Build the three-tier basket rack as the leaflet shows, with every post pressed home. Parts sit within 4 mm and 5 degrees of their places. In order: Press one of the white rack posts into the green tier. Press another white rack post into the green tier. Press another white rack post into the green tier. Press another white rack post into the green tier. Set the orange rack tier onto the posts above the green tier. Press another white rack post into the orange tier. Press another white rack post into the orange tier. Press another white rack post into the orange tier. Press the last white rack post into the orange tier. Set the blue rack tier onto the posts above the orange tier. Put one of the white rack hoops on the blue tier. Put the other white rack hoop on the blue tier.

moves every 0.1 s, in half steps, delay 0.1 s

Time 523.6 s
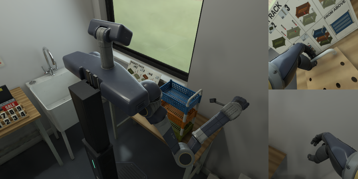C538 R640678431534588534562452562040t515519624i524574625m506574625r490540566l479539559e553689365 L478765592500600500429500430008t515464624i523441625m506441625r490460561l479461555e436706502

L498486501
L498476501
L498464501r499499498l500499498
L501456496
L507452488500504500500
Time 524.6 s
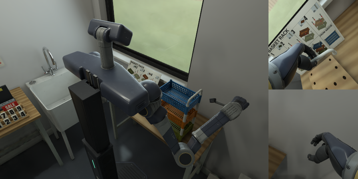C538 R640678431534588534562452562040t515519624i524574625m506574625r490540566l479539559e553689365 L487743582500600500417500444008t515464624i523441625m506441625r490457556l478458551e436707499

L554426436500534500500
L550428436498534501500e501492518
L548430436498534501500
L549430438499532498500
L552428435498534499500
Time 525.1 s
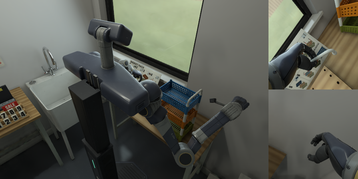C538 R640678431534588534562452562040t515519624i524574625m506574625r490540566l479539559e553689365 L500725566499600501405500470008t515464624i523441625m506441625r490457556l478458551e437706502

L554428434498534501500
L553430437500532500500
L553430437499532498500
L551428437498534499500
L549428440498534501500
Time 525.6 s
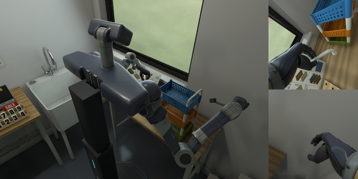C538 R641678431534588534562452562040t515519624i524574625m506574625r490540566l479539559e553689365 L517704547500600501400500504008t515464624i523441625m506441625r490457556l478458551e444701511

L549428440500532500500
L549428440499532498500
L551428437498534499500
L551426437498534501500e559442537
L551426439500532500500e550432542
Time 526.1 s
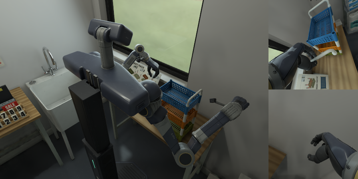C538 R641678431534588534562452562040t515519624i524574625m506574625r490540566l479539559e552689365 L532684530500600500407500536008t515464624i523441625m506441625r490457556l478458551e457689522

L549430440499532498500e545426541
L548432436499534498500e548424530
L549446438499532498500e555436511
L546472443499528498500
L537494454498524501500
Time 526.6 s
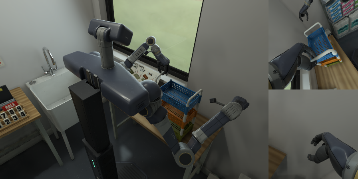C538 R641678431534588534562452562040t515519624i524574625m506574625r490540566l479539559e552689365 L546667513500600501422500563008t515464624i523441625m506441625r490457556l478458551e472670531

L525510470500518500500
L512516484499510498500
L500512494
L496506501
L496502501
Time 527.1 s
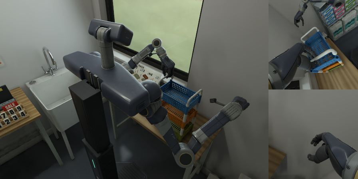C538 R641678431534588534562452562040t515519624i524574625m506574625r490540566l479539559e552689365 L552670507500600500430500571008t515464624i523441625m506441625r490457556l478458551e478668528

hold
hold
hold
hold
hold
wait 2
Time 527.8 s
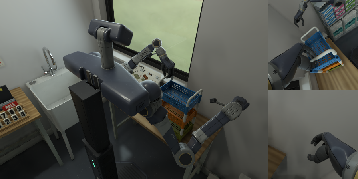C538 R641678431534588534562452562040t515519624i524574625m506574625r490540566l479539559e552689365 L552670507500600500430500571008t515464624i523441625m506441625r490457556l478458551e478669528

L494498502m499506497
hold
hold
hold
L496500501
L495504504502502501500
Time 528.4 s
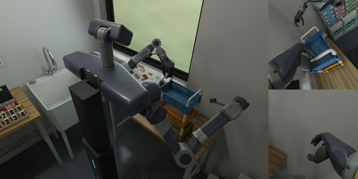C538 R641678431534588534562452562040t515519624i524574625m506574625r490540566l479539559e552689365 L551670507500600500430500571008t515464624i523441625m506441625r490457556l478458551e477669528

L492506507
L492504507
L492504507502500499500
L493506506
L497506503
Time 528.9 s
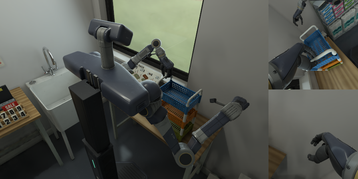C538 R641678431534588534562452562040t515519624i524574625m506574625r490540566l479539559e552689365 L550672509499600502430498572008t515464624i523441625m506441625r490457556l478458551e477669528

L498506501
L498506501
L498504501
L496504499
L496504499
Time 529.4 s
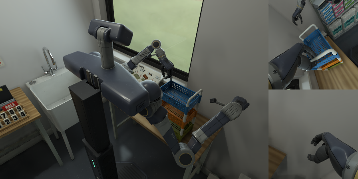C538 R641678431534588534562452562040t515519624i524574625m506574625r490540566l479539559e552689365 L551673509499600502430498572008t515464624i523441625m506441625r490457556l478458551e476670528

L496504499
L498504501
L498506501
L498508501
L496508501
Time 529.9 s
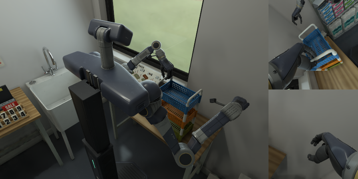C538 R640678431534588534562452562040t515519624i524574625m506574625r490540566l479539559e552689365 L551675509499600502430498572008t515464624i523441625m506441625r490457556l478458551e476671528

L496508499
L496508499
L496506499
hold
L496498501
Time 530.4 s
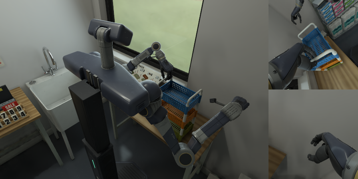C538 R640678431534588534562452562040t515519624i524574625m506574625r490540566l479539559e552689365 L551677509500600502430498572008t514465624i523442625m506441624r490457556l478458551e475672527

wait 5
L498500499t500495499i500503499m500503499
Lt501500500i500501500m500501500
Lt500501500i500498500m500498500
Lt500502500i500497500m500497500
Lt500503500i500496500m500496500
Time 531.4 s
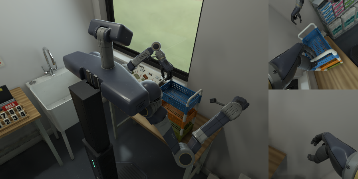C538 R641678431534588534562452562040t515519624i524574625m506574625r490540566l479539559e552689365 L551677509499600502430498572010t514466624i524441625m506441625r490457556l478458551e475672527

Lt500508500i500492500m500492500r500501502l500501501
Lt501515500i500485500m500486500r500504504l500500503
Lr500501505l500501504
Lr500501503l501503504
Lm500497500r500499505l501502505
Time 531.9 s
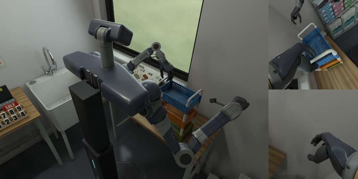C538 R641678431534588534562452562040t515519624i524574625m506574625r490540566l479539559e552689365 L551677509499600502430498572037t515479624i524427625m506427625r490460559l478459554e475672527

hold
hold
L496492499r500500502l500500502
L498480499
L492468502
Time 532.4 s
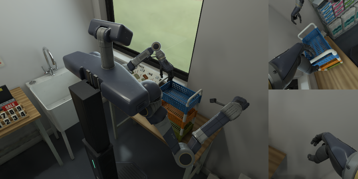C538 R641678431534588534562452562040t515519624i524574625m506574625r490540566l479539559e552689365 L551676509499600502430498572043t515482624i524424625m506424625r490459564l479461559e475672527

L481456506r500501501
L458458514e476472532
L432474524e438476551
L414492533e415482552
L411500536e405484546
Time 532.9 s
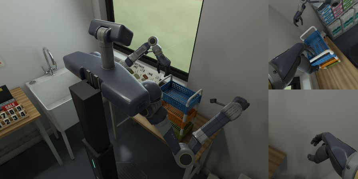C538 R641678431534588534562452562040t515519624i524574625m506574625r490540566l479539559e553690365 L543667512500600502430498572043t515483624i524424625m506424625r490460566l478461560e470666534

L420502533e411482536
L437502527e433490521
L455502517e455496511
L470502511e471498506
L481500507e483496505
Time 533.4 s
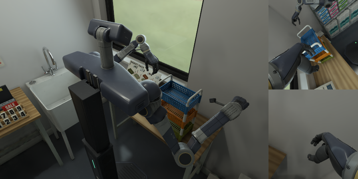C538 R640678431534588534562452562040t515519624i524574625m506574625r490540566l479539559e552689365 L524668520500600502430498572043t515483624i524424625m506424625r490460566l478461560e448664542

L490500503e494496502
hold
hold
hold
hold
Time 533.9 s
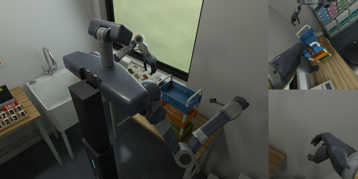C538 R640678431534588534562452562040t515519624i524574625m506574625r490540566l479539559e553689365 L522668521499600502430498572043t515483624i524424625m506424625r490460566l478461560e446663543

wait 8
L498500499
hold
hold
hold
L498498501
hold
hold
